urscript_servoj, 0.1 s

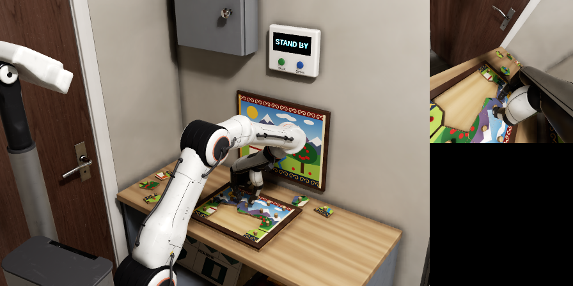R joints 12 35 80 13 92 -141, 654 18 56, -1 5 -100, 3 100 5, 11, tips 22 44 177, 22 90 179, 9 62 97, -14 59 87, -31 57 78. Torso joints 435. Base. Camera -583 -567 952, 78 44 -45, 47 -88 -5
servoj([0.2079, 0.6177, 1.3945, 0.2233, 1.6108, -2.4646])
rq_move(235)
set_thumb([0.022, 0.044, 0.177])
set_index([0.022, 0.090, 0.179])
set_middle([0.009, 0.062, 0.097])
set_ring([-0.014, 0.059, 0.087])
set_little([-0.031, 0.057, 0.078])
set_torso([0.435])
set_base([0.000, 0.000, 0.0000])

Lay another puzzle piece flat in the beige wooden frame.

servoj([0.1568, 0.5132, 1.5154, 0.3514, 1.4229, -2.2441])
rq_move(236)
set_thumb([0.022, 0.043, 0.177])
set_index([0.021, 0.090, 0.179])
set_middle([0.009, 0.061, 0.099])
set_ring([-0.014, 0.059, 0.090])
set_little([-0.030, 0.055, 0.082])
